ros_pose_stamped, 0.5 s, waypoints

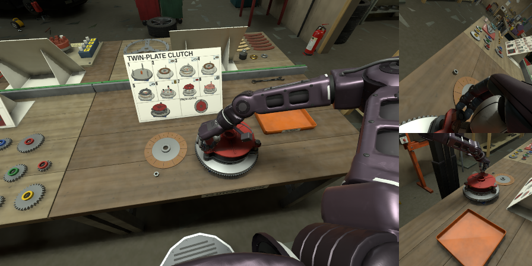R 417 -118 978, 0 0 -100, 15 99 0, 10, tips 13 28 104, 21 52 105, 5 49 105, -9 36 47, -18 35 43. Base. Head -13 52. Camera 125 -20 1448, 60 -14 -79, -23 -97 0
pose: {position: {x: 0.4171, y: -0.1181, z: 0.9778}, orientation: {x: 0.075, y: 0.997, z: -0.001, w: 0.001}}
gripper: {position: 0.0102}
thumb: {thumb_x: 0.0132, thumb_y: 0.0275, thumb_z: 0.1038}
index: {index_x: 0.0209, index_y: 0.0517, index_z: 0.1054}
middle: {middle_x: 0.0048, middle_y: 0.0489, middle_z: 0.1050}
ring: {ring_x: -0.0089, ring_y: 0.0357, ring_z: 0.0473}
little: {little_x: -0.0184, little_y: 0.0351, little_z: 0.0431}
base: {forward: 0.0000, left: 0.0000, turn_left: 0.000}
head: {pan: -0.231, tilt: 0.907}

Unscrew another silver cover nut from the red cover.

pose: {position: {x: 0.4162, y: -0.1182, z: 0.9777}, orientation: {x: -0.333, y: 0.943, z: 0.000, w: 0.001}}
gripper: {position: 0.0000}
thumb: {thumb_x: 0.0155, thumb_y: 0.0389, thumb_z: 0.1000}
index: {index_x: 0.0189, index_y: 0.0434, index_z: 0.1024}
middle: {middle_x: 0.0048, middle_y: 0.0444, middle_z: 0.1024}
ring: {ring_x: -0.0091, ring_y: 0.0360, ring_z: 0.0472}
little: {little_x: -0.0180, little_y: 0.0347, little_z: 0.0430}
